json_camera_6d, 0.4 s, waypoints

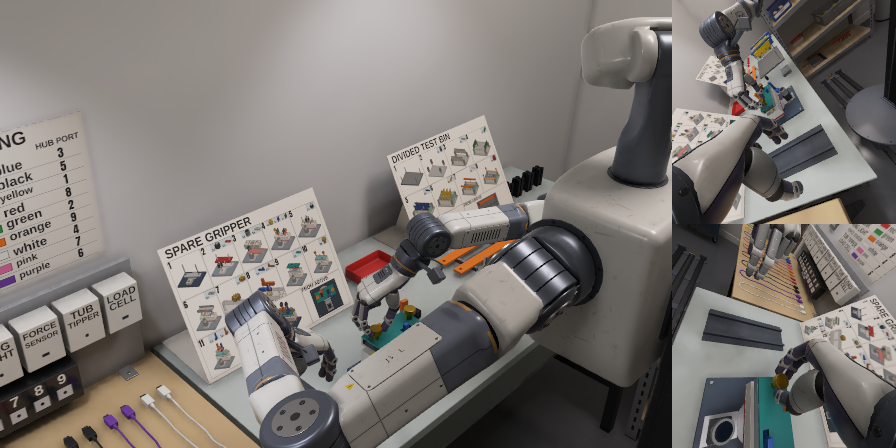R 83 212 1500, 0 87 49, -97 12 -20, 17, tips 13 31 124, 25 63 125, 6 64 124, -10 42 56, -22 41 51. L -46 283 1297, 0 87 50, -66 38 -65, 67, tips 15 -6 124, 24 -88 126, 7 -88 126, -10 -40 66, -22 -39 59. Base. Camera 1059, 0 -87 -50
{"right": {"position": [0.083, 0.212, 1.500], "rotation": [0.237, 0.479, -0.845, -0.971, 0.121, -0.204], "gripper": 0.017, "thumb": [0.013, 0.031, 0.124], "index": [0.025, 0.063, 0.125], "middle": [0.006, 0.064, 0.124], "ring": [-0.010, 0.042, 0.056], "little": [-0.022, 0.041, 0.051]}, "left": {"position": [-0.046, 0.283, 1.297], "rotation": [0.752, 0.330, -0.571, -0.660, 0.376, -0.651], "gripper": 0.067, "thumb": [0.015, -0.006, 0.124], "index": [0.024, -0.088, 0.126], "middle": [0.007, -0.088, 0.126], "ring": [-0.010, -0.040, 0.066], "little": [-0.022, -0.039, 0.059]}, "base": [0.000, 0.000, 0.000]}

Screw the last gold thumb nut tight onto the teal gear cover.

{"right": {"position": [0.083, 0.212, 1.499], "rotation": [-0.644, 0.382, -0.663, -0.765, -0.316, 0.561], "gripper": 0.004, "thumb": [0.017, 0.048, 0.118], "index": [0.022, 0.054, 0.122], "middle": [0.006, 0.056, 0.121], "ring": [-0.010, 0.043, 0.056], "little": [-0.022, 0.042, 0.051]}, "left": {"position": [-0.046, 0.284, 1.297], "rotation": [0.751, 0.330, -0.571, -0.660, 0.376, -0.651], "gripper": 0.067, "thumb": [0.015, -0.006, 0.124], "index": [0.024, -0.088, 0.125], "middle": [0.007, -0.089, 0.126], "ring": [-0.010, -0.040, 0.066], "little": [-0.022, -0.039, 0.059]}, "base": [0.000, 0.000, 0.000]}
